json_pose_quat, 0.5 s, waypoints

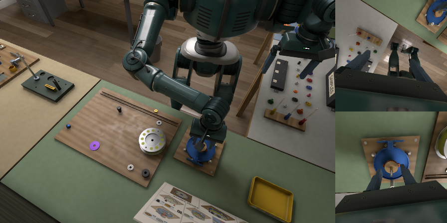R 479 10 60, 0 0 -100, -9 -100 0, 50. L 279 222 276, 0 0 -100, 0 -100 0, 110. Base. Camera 802 -73 681, -58 -10 -81, -19 98 2
{"right": {"position": [0.479, 0.010, 0.060], "rotation": [0.001, -0.999, 0.043, -0.001], "gripper": 0.050}, "left": {"position": [0.279, 0.222, 0.276], "rotation": [0.000, -1.000, 0.000, 0.000], "gripper": 0.110}, "base": [0.000, 0.000, 0.000]}

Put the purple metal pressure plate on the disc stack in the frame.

{"right": {"position": [0.493, -0.072, 0.101], "rotation": [0.001, -0.999, 0.043, -0.002]}, "base": [-0.001, 0.000, 0.000]}
